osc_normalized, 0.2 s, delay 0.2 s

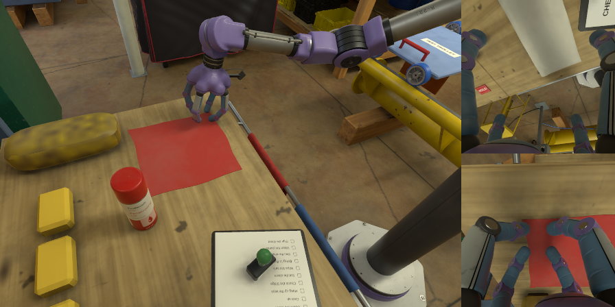R 685 -608 23, 21 -2 -98, 75 65 14, 45, tips 0 -32 178, 32 0 179, 0 33 179, -33 0 179. L 756 277 177, -2 13 -99, 24 -96 -13, 195, tips 0 110 179, 110 0 179, 0 -110 179, -110 0 179. Camera 940 45 616, -33 -57 -75, -89 46 4

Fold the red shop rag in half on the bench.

[-0.028, 0.031, -0.004, 0.000, 0.000, 0.000, 0.67, 0.000, 0.012, 0.001, -0.010, 0.000, 0.002, 0.000, -0.018, 0.001, 0.012, 0.000, 0.001, 0.000, 0.000, 0.000, 0.000, 0.000, 0.000, -1.00, 0.000, 0.000, 0.000, 0.000, 0.000, 0.000, 0.000, 0.000, 0.000, 0.000, 0.000, 0.000]
